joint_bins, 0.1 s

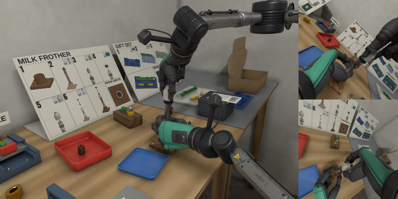R joints 96 7 -91 85 55 -106 114, 529 30 173, 1 0 -100, 76 -65 1, 24, tips 15 26 124, 24 65 126, 6 66 125, -10 43 56, -22 42 51. L joints 2 18 -30 111 -41 -26 139, 528 38 89, 63 -76 -17, -77 -64 0, 17, tips 15 -28 124, 24 -60 126, 6 -61 125, -10 -43 56, -22 -41 51. Torso joints 241. Base. Camera 196 570 383, 56 -75 -34, -81 -59 -2

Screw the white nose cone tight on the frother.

128 128 128 128 128 128 128 58 125 112 133 129 136 130 129 135 130 128 128 128 128 128 128 128 128 128 128 128 128 128 4 128 128 128 128 128 128 128 128 128 128 128 128 128 128 128 128 128 128 128
